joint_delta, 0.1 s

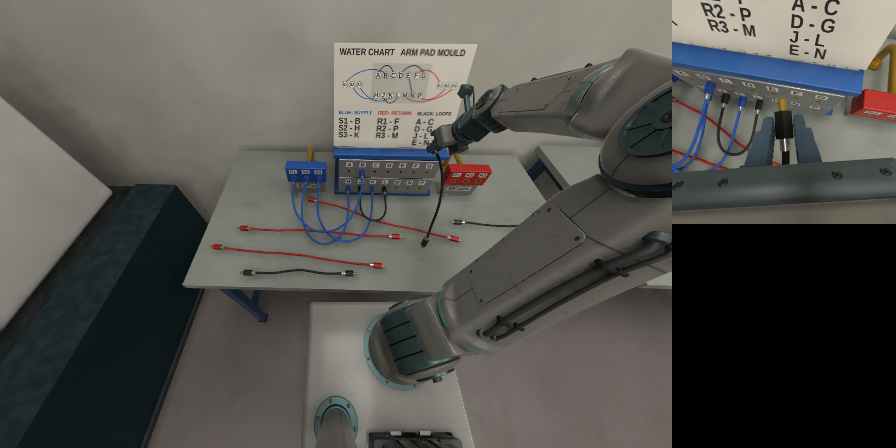R joints 75 18 59 112 8 29 -41, 569 -148 1116, 56 14 -82, 24 -97 0, 19. Torso joints 538. Base. Head 0 55. Camera -4 150 1538, 57 0 -82, 0 -100 0

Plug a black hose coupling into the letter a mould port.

R496508504497495507490481 B500500500 E500500
